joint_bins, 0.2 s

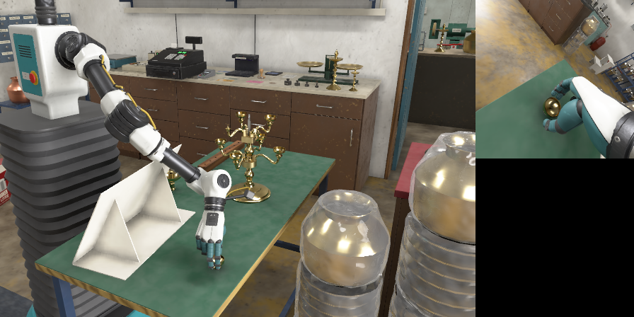R joints -33 58 62 44 -68 136, 23 -734 32, 0 0 -100, -86 -51 0, 54, tips 15 12 124, 23 82 126, 6 80 125, -10 40 66, -22 39 59. Torso joints 408. Base. Camera -714 -1408 740, 72 58 -37, 63 -78 -1

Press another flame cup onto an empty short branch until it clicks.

128 128 129 128 128 128 124 128 130 128 128 125 128 128 126 128 128 128 128 128 128 128 128 128 128 128
